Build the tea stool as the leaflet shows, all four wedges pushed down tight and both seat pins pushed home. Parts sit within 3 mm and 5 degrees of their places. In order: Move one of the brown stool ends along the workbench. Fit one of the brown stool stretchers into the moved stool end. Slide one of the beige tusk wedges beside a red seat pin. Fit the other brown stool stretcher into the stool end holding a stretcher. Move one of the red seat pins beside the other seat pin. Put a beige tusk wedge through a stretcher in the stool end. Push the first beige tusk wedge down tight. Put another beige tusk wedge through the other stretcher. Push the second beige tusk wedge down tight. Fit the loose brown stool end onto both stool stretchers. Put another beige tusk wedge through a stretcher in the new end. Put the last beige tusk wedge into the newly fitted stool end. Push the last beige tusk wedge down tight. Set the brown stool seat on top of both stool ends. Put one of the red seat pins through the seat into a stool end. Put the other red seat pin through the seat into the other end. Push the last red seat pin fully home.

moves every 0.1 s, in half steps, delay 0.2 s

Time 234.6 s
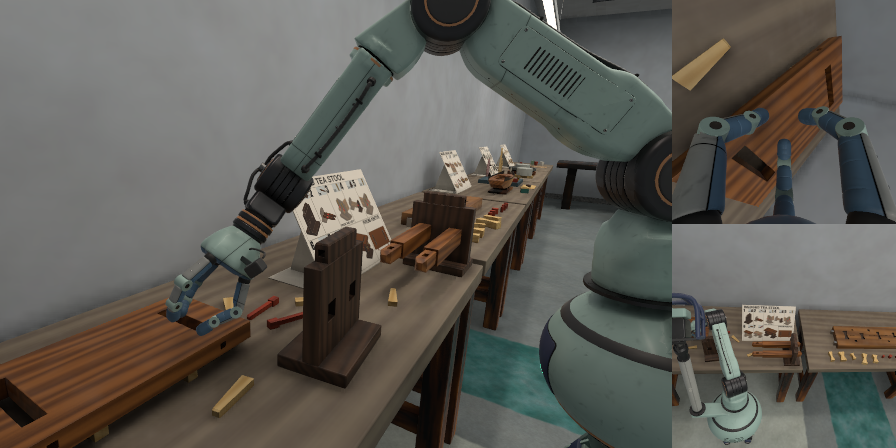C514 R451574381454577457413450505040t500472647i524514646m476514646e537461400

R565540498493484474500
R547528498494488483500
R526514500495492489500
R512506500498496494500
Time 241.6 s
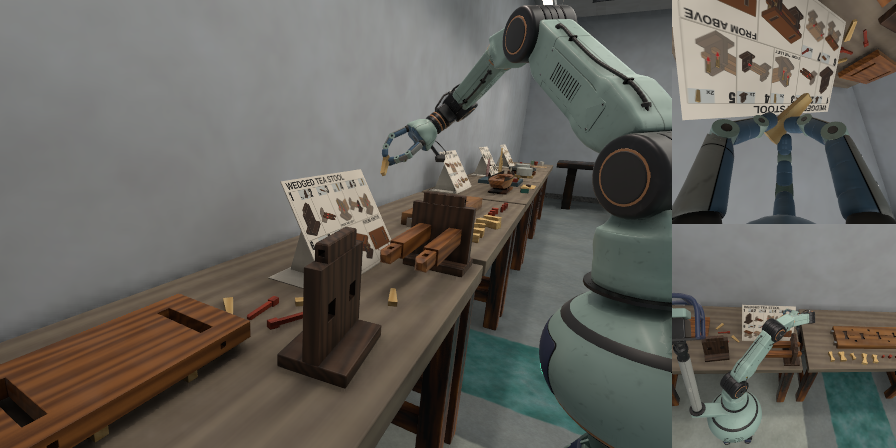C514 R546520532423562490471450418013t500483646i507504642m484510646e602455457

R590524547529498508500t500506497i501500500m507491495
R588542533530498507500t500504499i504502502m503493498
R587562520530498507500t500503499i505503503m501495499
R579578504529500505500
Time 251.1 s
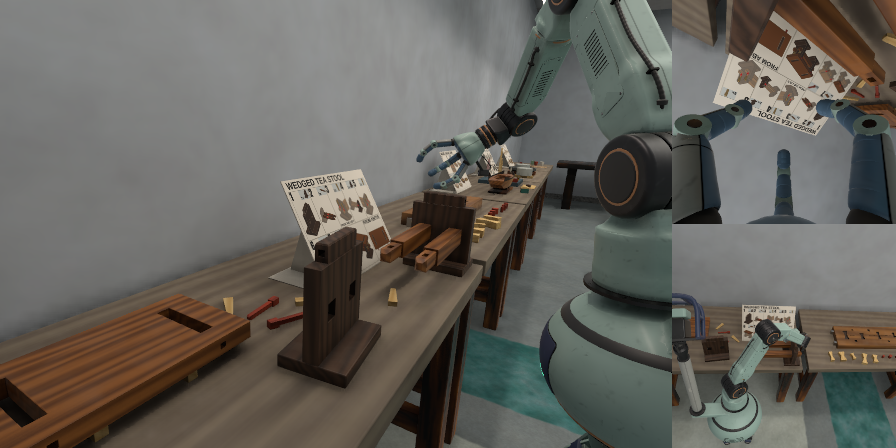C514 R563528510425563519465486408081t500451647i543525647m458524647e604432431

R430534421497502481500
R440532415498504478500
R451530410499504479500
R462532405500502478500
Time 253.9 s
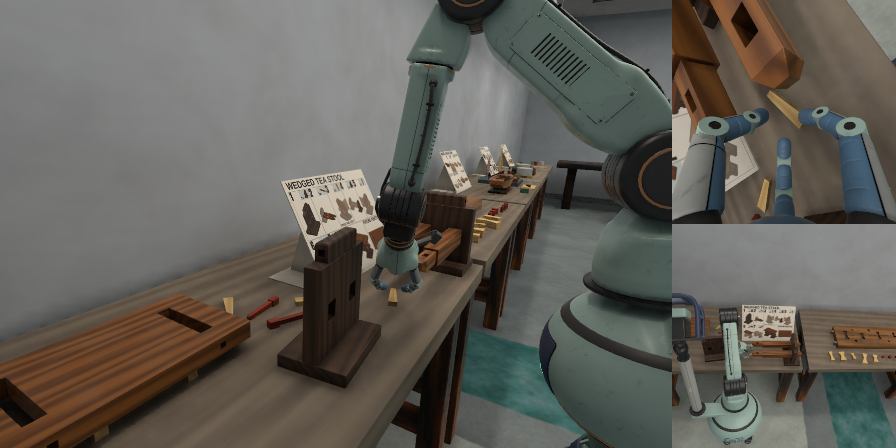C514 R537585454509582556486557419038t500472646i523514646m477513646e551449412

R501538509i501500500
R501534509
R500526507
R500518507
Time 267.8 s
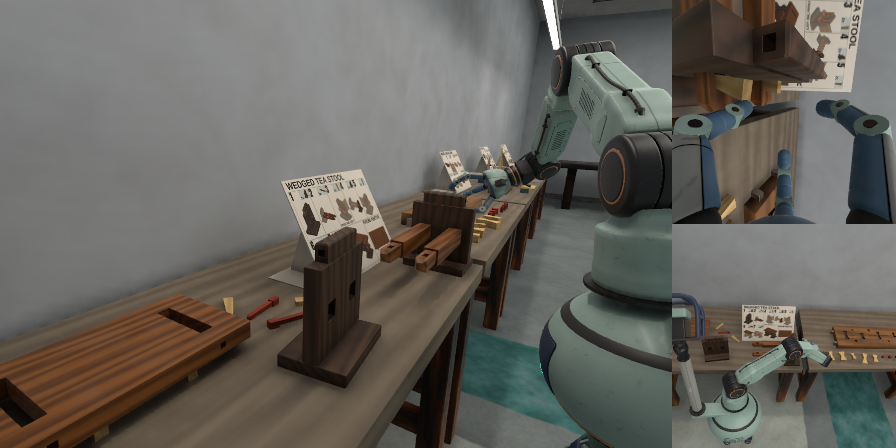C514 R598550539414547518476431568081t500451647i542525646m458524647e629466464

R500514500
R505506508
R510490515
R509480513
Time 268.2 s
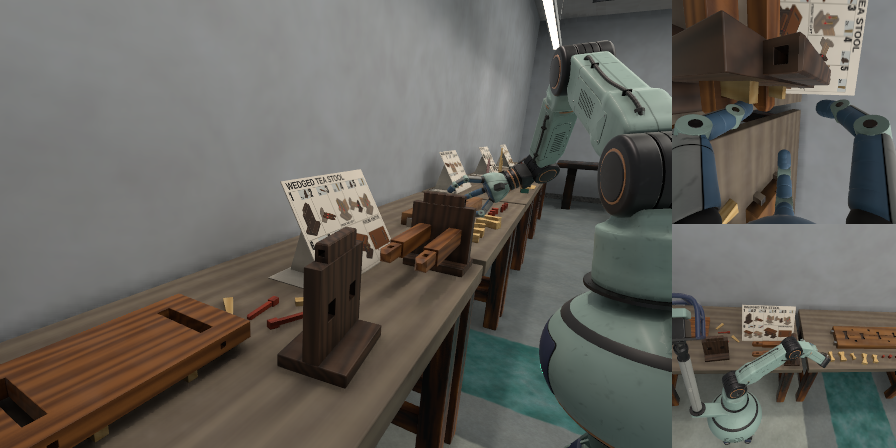C514 R597553538414548517476431568081t500452647i542525646m458524647e629467464

R505476508
R502484503
hold
hold
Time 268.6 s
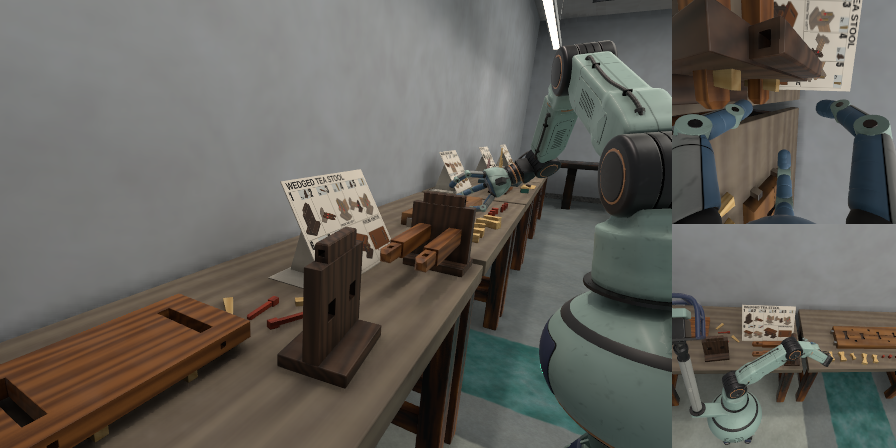C514 R599548540414548517476431568081t500452647i542525646m458524647e629466464

R490500488
R482500476
R482504476
R487510480
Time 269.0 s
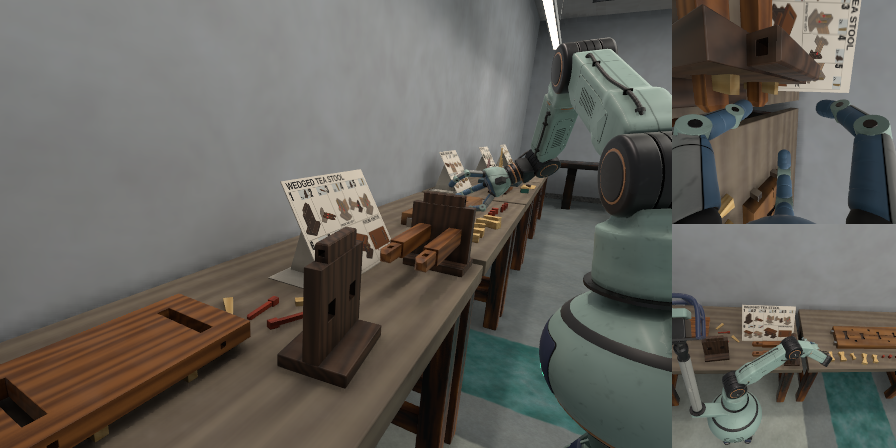C514 R597548538414548518476431568081t500452647i542525646m458524647e628464463

R492514488
R497514495
R497516499
R497518502
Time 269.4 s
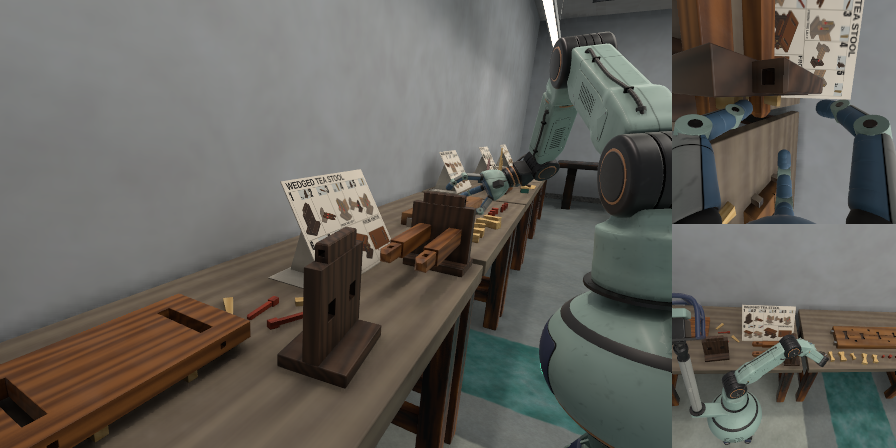C514 R595551535414548517476431568079t500454646i542525646m458524647e627463462

Rt500495500
R499506503t500493501
R502492506
R503480512t500492501
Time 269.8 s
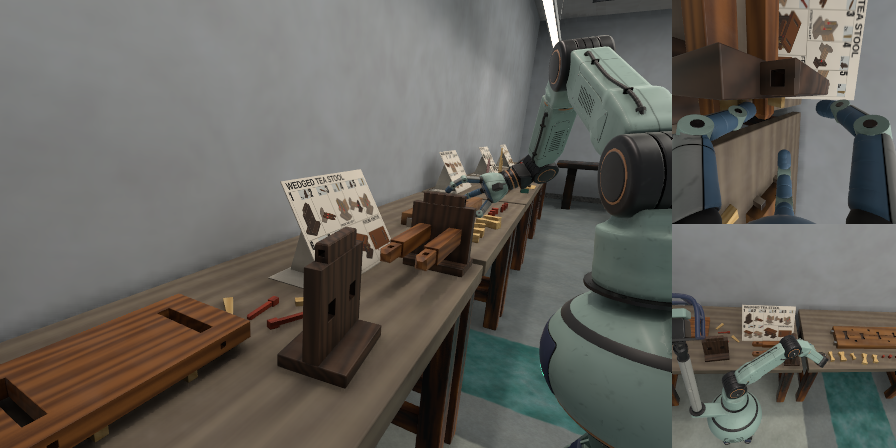C514 R595552535414548517476431569078t500456646i542525646m458524647e627464463

R508474516t500494500
R511476517t500500499
R508486512t500502500
Rt500503500
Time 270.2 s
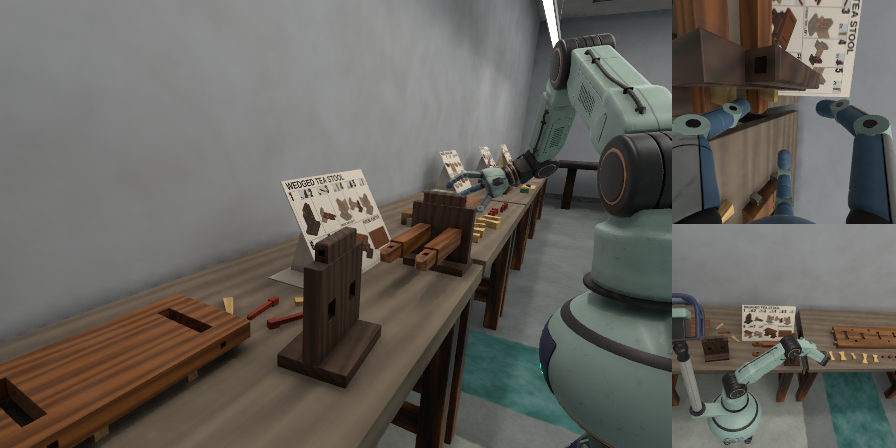C514 R596548538414548517476431568083t500448647i542525646m458524647e627463463

R500500500
hold
R501496502
R501478516503500501500
R494460535506502498500
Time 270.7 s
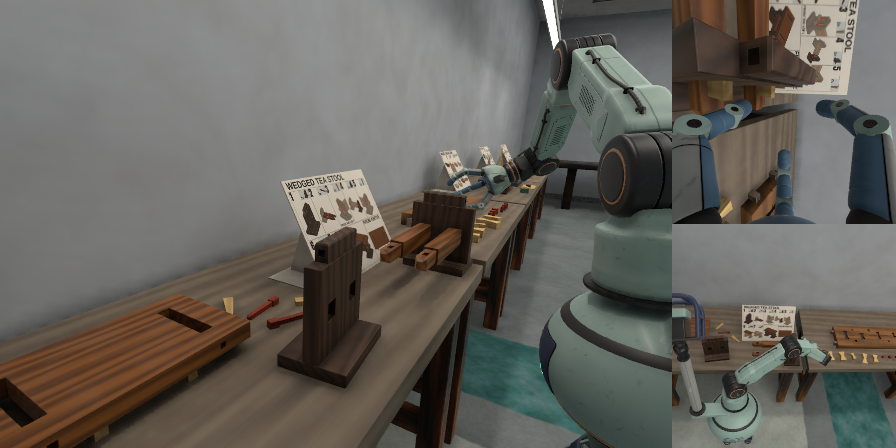C514 R596547538414548517476431568081t500451647i542525646m458524647e628463462

R464458544513504499500
R432466549519506497500
R409472547524508496500
R403474541526508495500
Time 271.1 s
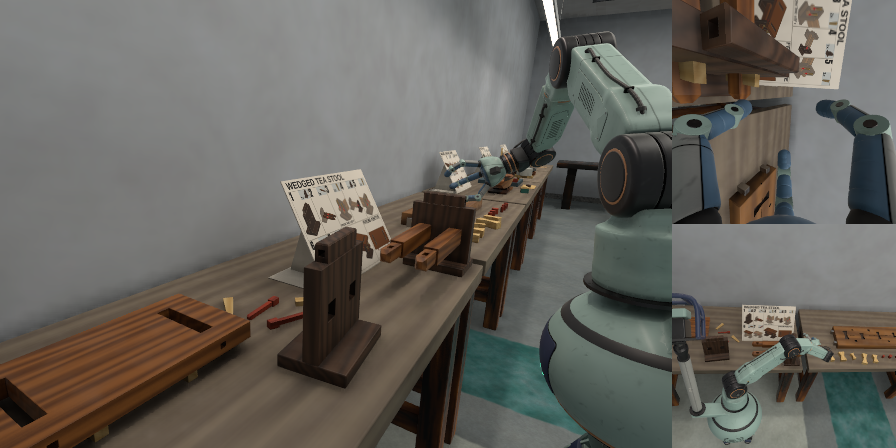C514 R593540545414547521476428565081t500451647i542525646m458524647e626462462

R405472540526510495500
R406468539526512495500
R404468531524512494500
R400470522522512493500
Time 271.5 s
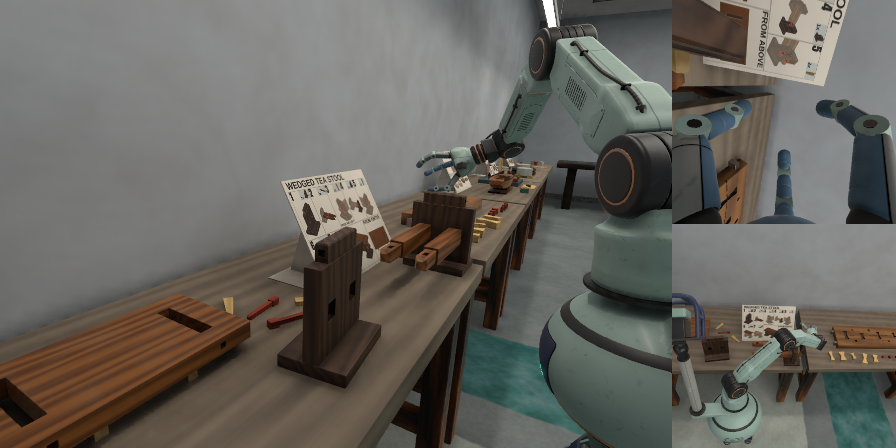C514 R570533557418545536477417550081t500451647i542525646m458524647e611458460

R397470514520514494500
R395472506519514492500
R391476494518516491500
R388476485515516490500
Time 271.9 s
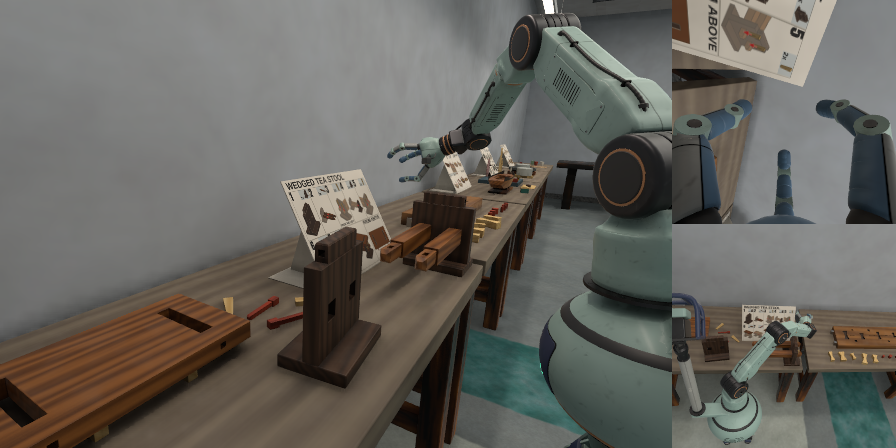C514 R548526562424542550476411538081t500451647i542525646m458524647e598454455

R393476471511516488500
R398476461508516487500
R405478445505516485500
R412484431499514484500
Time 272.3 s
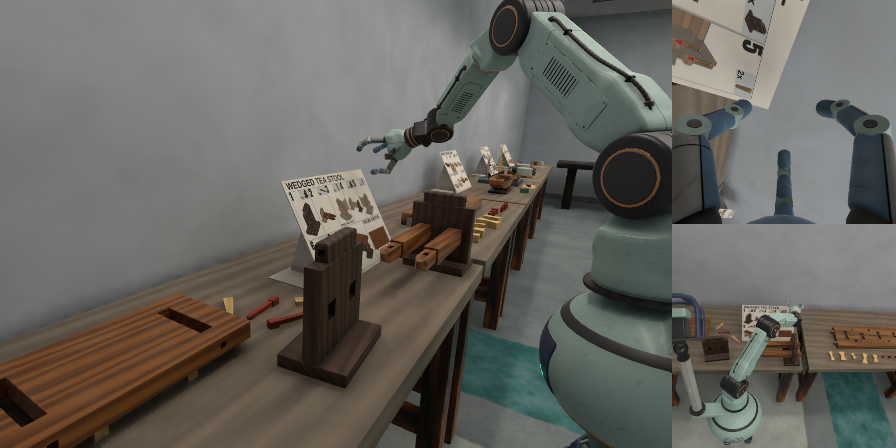C514 R525520558434541563473409532081t500451647i542525646m458524647e585448446

R422494420494508483500
R432502413489504483500
R439504409489504483500
R445506404488504482500
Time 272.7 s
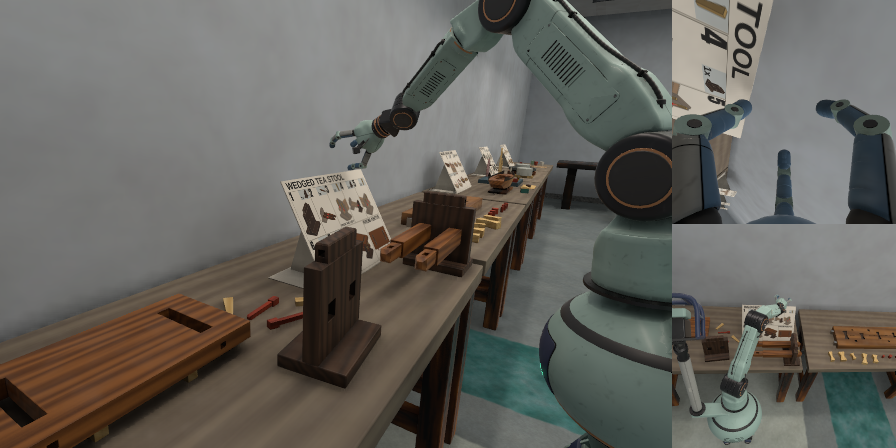C514 R507518542445550567465414536081t500451647i542525646m458524647e577442434

R452504400488504482500
R460506397490504480500
R469508396490502480500
R475510395488498482500t500504500i497498500m503498500
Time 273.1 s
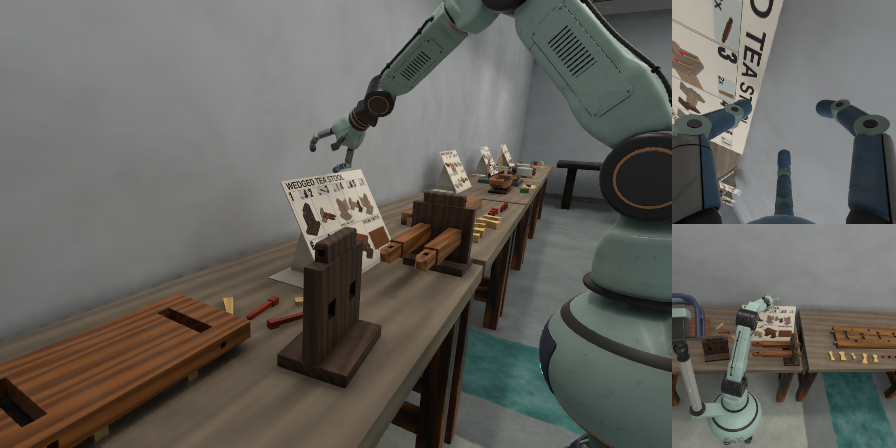C514 R495519521455562564455422544081t500451647i542525646m458524647e573437423

R479516390485496481500i495497500m505497500
R482522388483494480500i497498500m503498500
R486526390481492481500t500503500i496497500m504497500
R489530395479490483500t500501500i500500501m499500500
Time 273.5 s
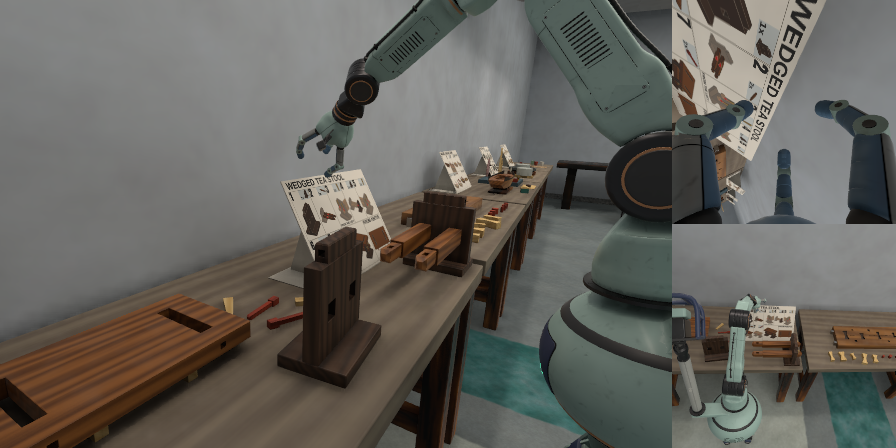C514 R490522497464574557444434550075t500454647i539523646m461523647e572434413

R493526397476490485500i501500500
R496520398476488485500i501501500
R495520396475486487500m499501500
R494520392475486487500
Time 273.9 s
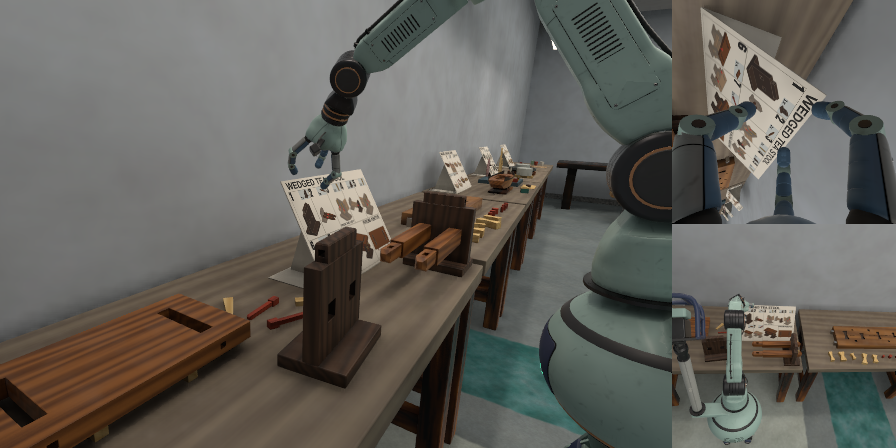C514 R488527474470585543433450554073t500456647i538522647m462522647e572432408

R499520396477488486500
R507520397480488484500
R518518395481488481500
R524516394481488481500
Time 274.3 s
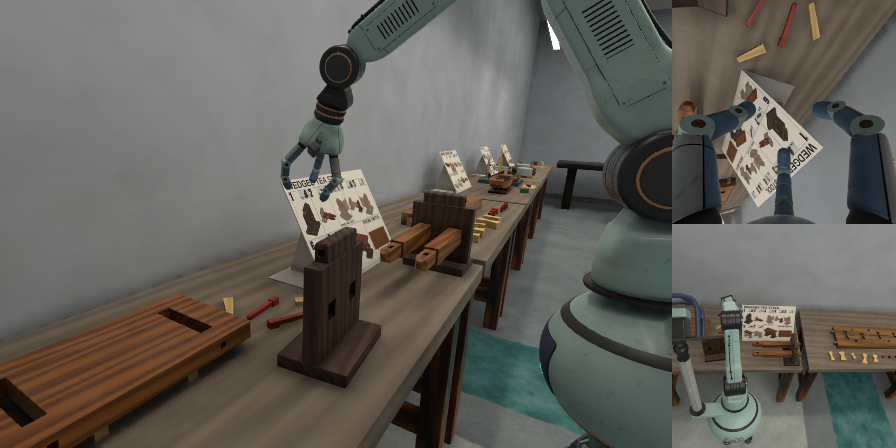C514 R488532450477594525423466554073t500456647i538523647m461522647e572431403

R528514396482486483500
R530512402482486483500
R531510408484486482500
R529508417485488484500
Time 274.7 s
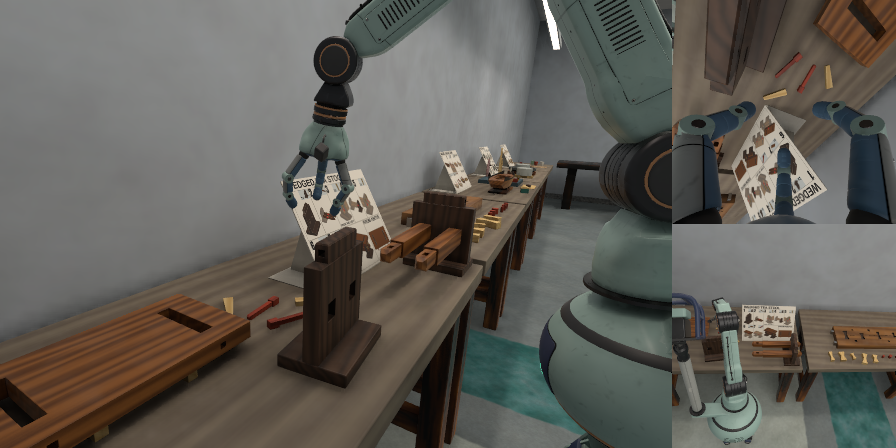C514 R494535426488599512415484550073t500456647i538523647m461522647e573429398

R524506437487490487500
R515504461492494491500
R508502483495498496500
hold
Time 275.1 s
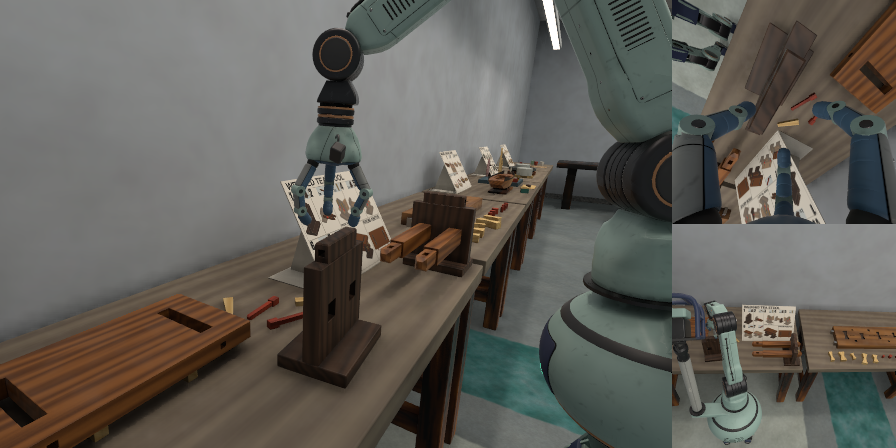C514 R500537410498600502410498543073t500456647i538523647m461522647e574428395

hold
hold
hold
R497520499
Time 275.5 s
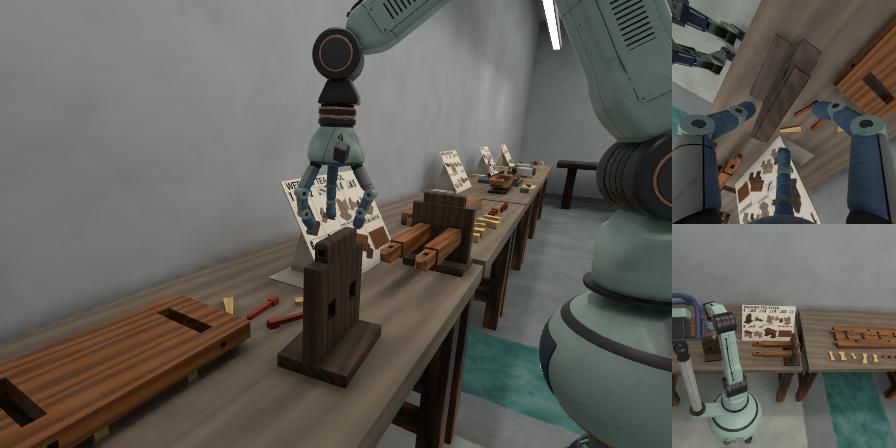C514 R501537408499600500410499543073t500456647i538523647m461522647e574428395

R497540499
R499550498
R501552497
R502548499
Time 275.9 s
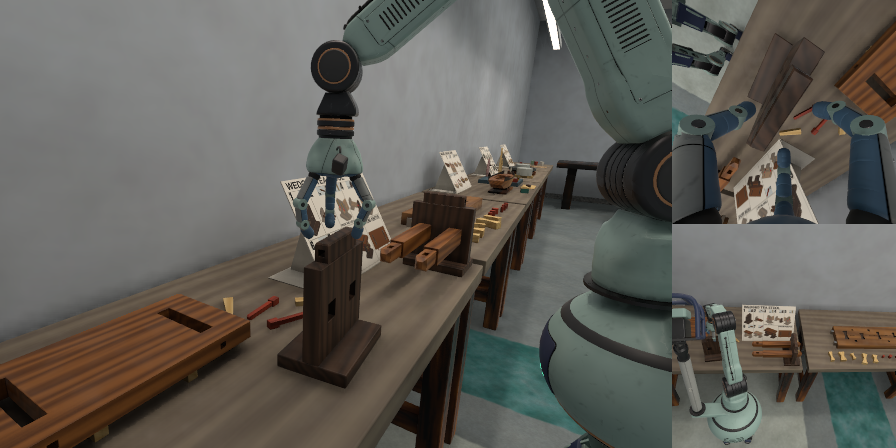C514 R500544408499600500410499543073t500456647i538523647m461522647e570430396

R503542501
R503538501
R500532500
R498528501
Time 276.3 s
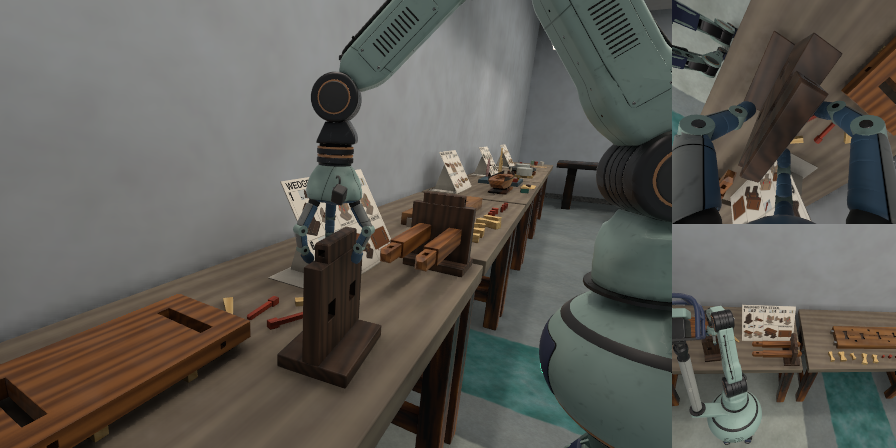C514 R501554408499600500410499543073t500456647i538523647m461522647e565433397

R501522502
R501512502
hold
hold
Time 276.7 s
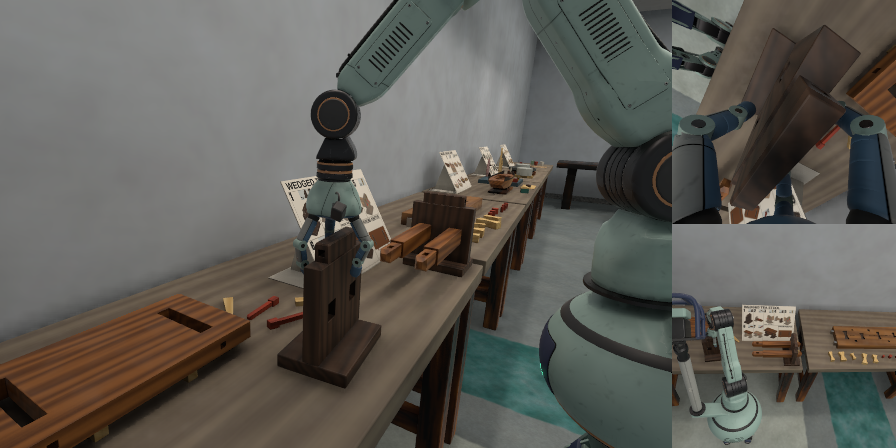C514 R501559408499600500410499543073t500456647i538523647m461522647e562435397

Rt500512500i490494500m510494500
hold
Rt500512500i490494500m511494500
Rt500513500i489494500m511494500
Rt500512500i490494500m511494500
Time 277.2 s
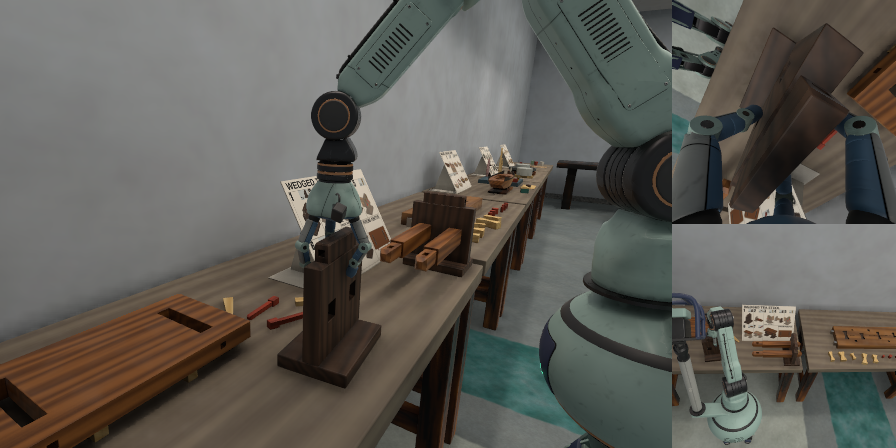C514 R501559408499600500410499543052t500467647i530517647m470517647e562435398

Rt500499500i489494500m511494500
Rt500505497i497498498m503498498
Rt500517492i486491491m514491491
Rt500530486i477485483m523485483
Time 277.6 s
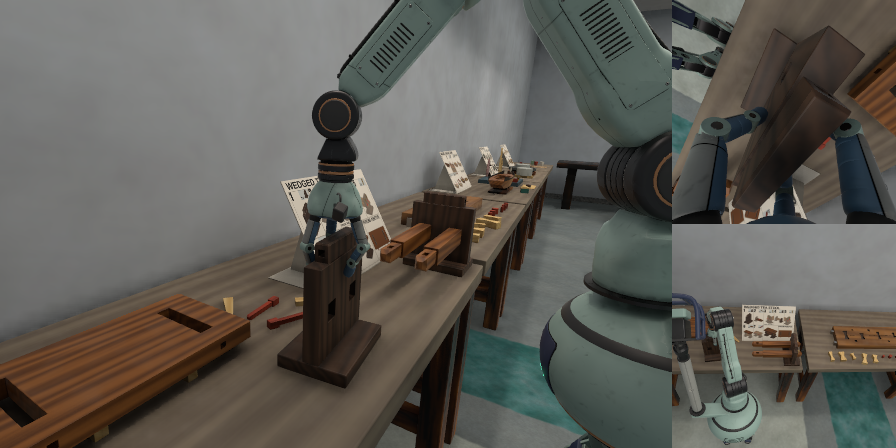C514 R501559408499600500410499543036t500469648i520512647m480512647e562435397

Rt500534483i474483481m527482480
Ri483483486m518483486
Rt500535481i490482491m509482491
Rt500533483i492481491m508481491
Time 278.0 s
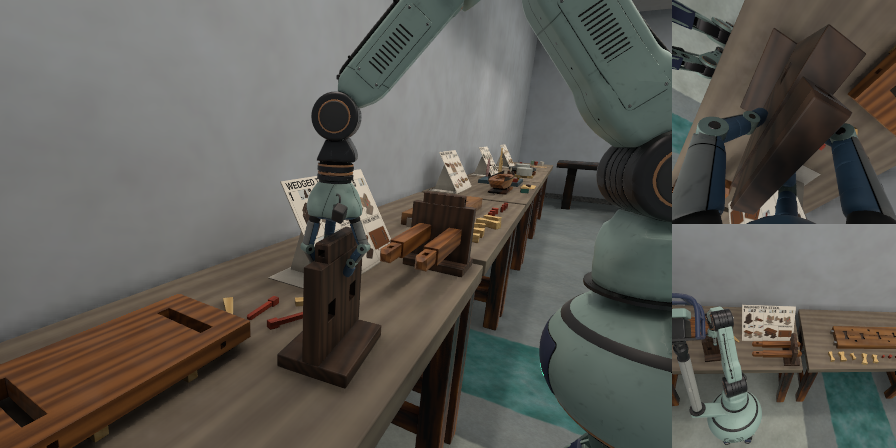C514 R501559408500600500410500543020t500471647i506511639m494511639e562435398

Ri492481492m507480492
R497494499i493480491m507480491
R499482498
R502466499t500534482i494479491m506479491
R503448501
R503438501i495478491m504478491
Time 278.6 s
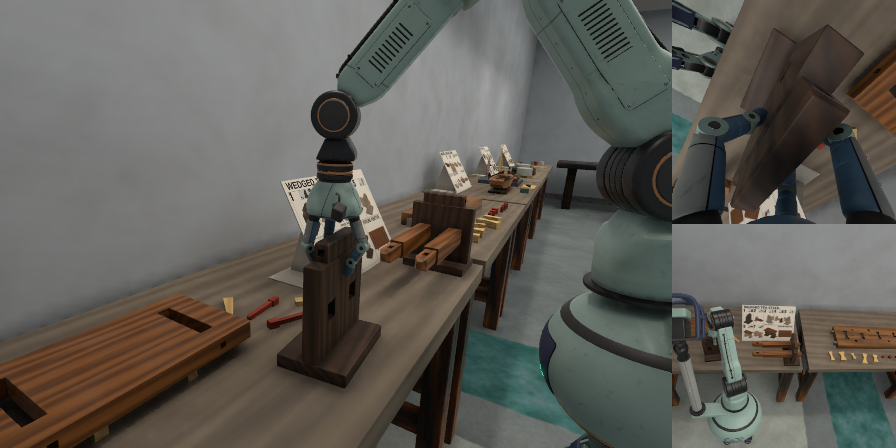C514 R501558408499600500410499543020t500471647i507510641m494511641e564434397

R502448499
R500468500t500535481i497478491m503478491
R500484500m502477491
Ri498477492m501477492
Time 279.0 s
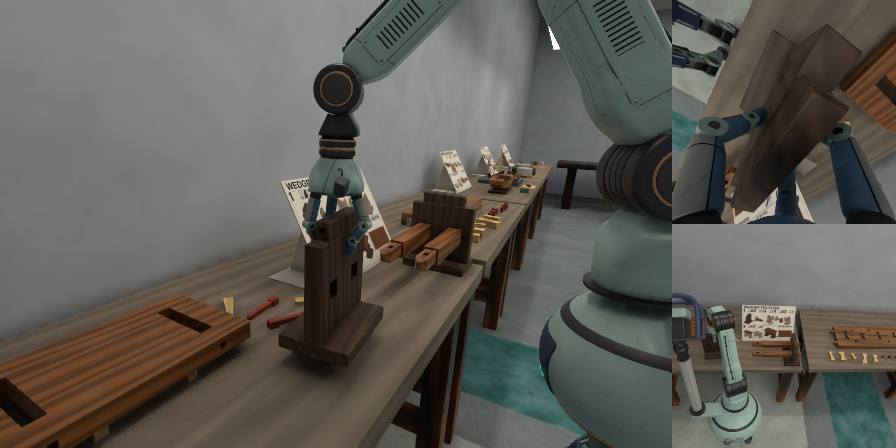C514 R501548408499600501410499543020t500471647i507510641m493510641e569431396

hold
Ri500477492m500476492
R504494509500506500500
R510494527500520500500
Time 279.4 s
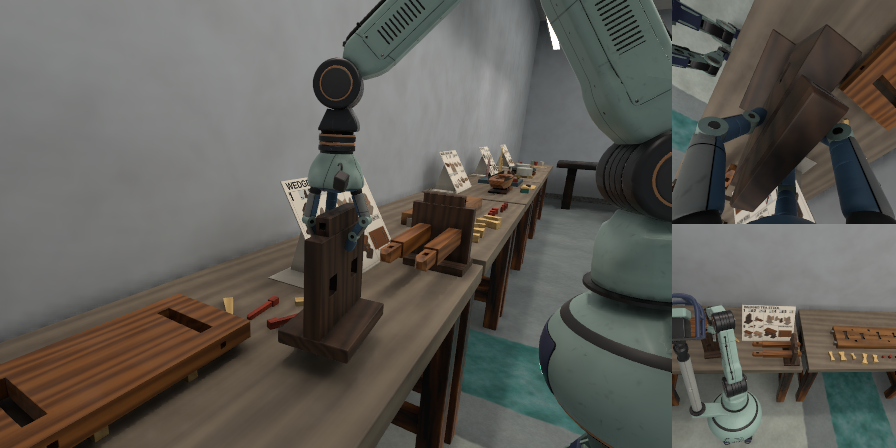C514 R501547408499600500410499543020t500470647i507510641m493510641e569431396

R516494540499532498500
R523494542499536498500
R524496541499536498500
R523498540502536499500t500536480i500477492m500477492
